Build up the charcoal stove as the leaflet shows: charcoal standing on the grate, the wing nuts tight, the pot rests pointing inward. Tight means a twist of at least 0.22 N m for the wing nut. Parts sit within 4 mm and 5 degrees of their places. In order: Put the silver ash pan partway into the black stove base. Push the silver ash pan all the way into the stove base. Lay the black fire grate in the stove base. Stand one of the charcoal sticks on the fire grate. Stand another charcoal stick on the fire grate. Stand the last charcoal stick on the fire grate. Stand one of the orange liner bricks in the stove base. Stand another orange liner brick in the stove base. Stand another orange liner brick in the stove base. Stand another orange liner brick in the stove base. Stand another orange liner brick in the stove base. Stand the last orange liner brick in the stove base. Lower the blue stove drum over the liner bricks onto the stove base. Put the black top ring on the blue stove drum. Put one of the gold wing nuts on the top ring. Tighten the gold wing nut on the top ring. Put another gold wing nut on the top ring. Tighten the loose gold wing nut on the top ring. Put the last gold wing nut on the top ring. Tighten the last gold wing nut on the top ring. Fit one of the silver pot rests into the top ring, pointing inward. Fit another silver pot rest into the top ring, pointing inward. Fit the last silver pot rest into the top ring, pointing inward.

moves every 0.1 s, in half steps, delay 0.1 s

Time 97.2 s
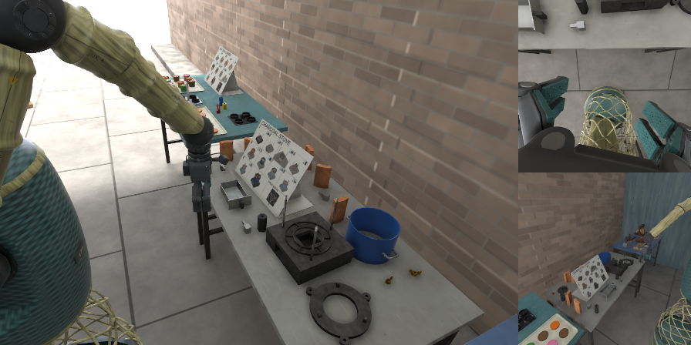C532 R462646450500600500514500401112e421508371

hold
R500496500
R500486500e500486500
R500474500e500472502
R498462500e500462500
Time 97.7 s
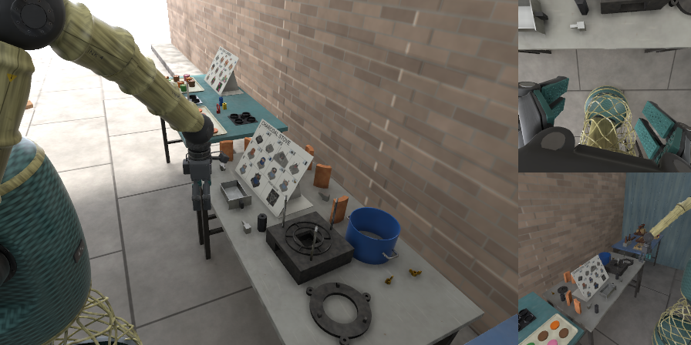C532 R462644450500600500514500401112e420507370

R498452500e498458496
R500448500e496456496
R500456500e498458500
R500460500e500460500
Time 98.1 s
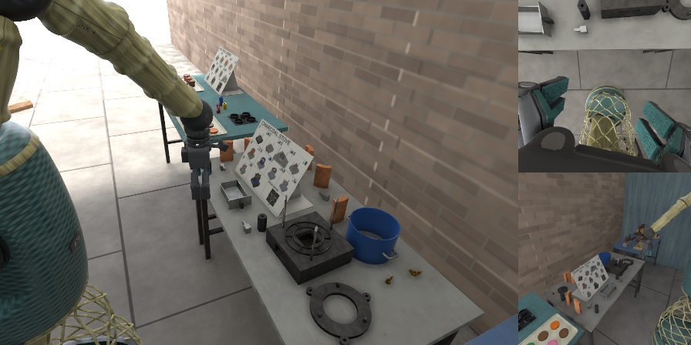C532 R462633450500600500514500401112e420497370

R500462500e502462500
R500460500e500460500
R500458500e500460500
R500460500e500460500
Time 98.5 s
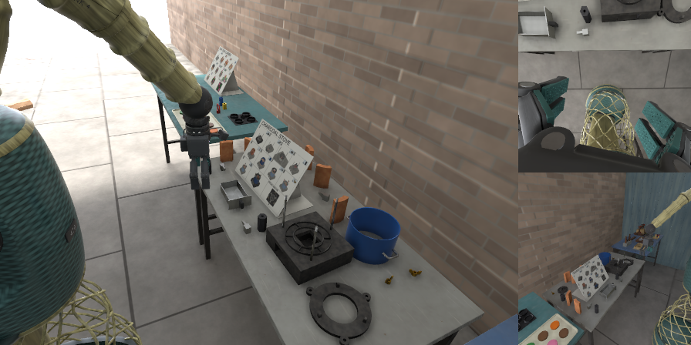C532 R462625450500600500514500401112e420489370

R500462500e502460502
R498462500e502460502
R498458500e500458500
R500458500e500458500
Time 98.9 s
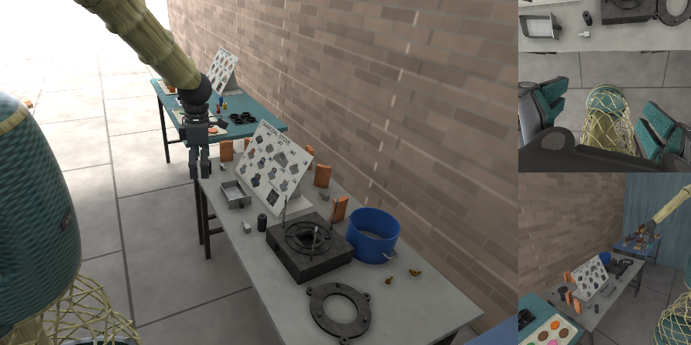C532 R462616450500600500514500401112e420480370

R500462500e502460502
R500472500e506464508
R500486500e504478506
hold
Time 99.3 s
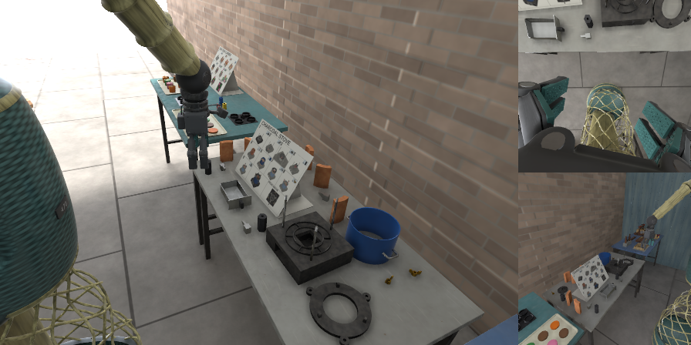C532 R462609450500600500514500401112e421470371

hold
hold
hold
hold
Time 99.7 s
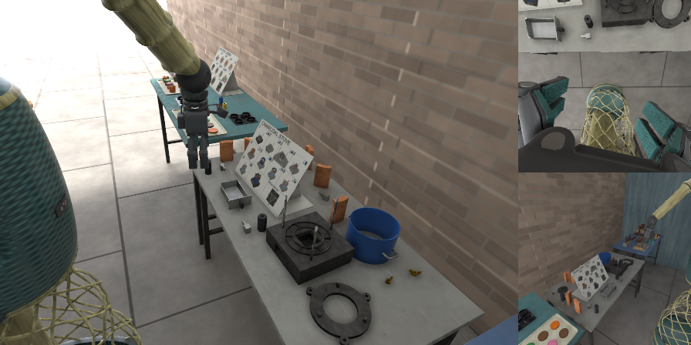C532 R462609450500600500514500401112e421470371

B500500502
B500500508
B500500515
B500500523
R500500504 B500500530
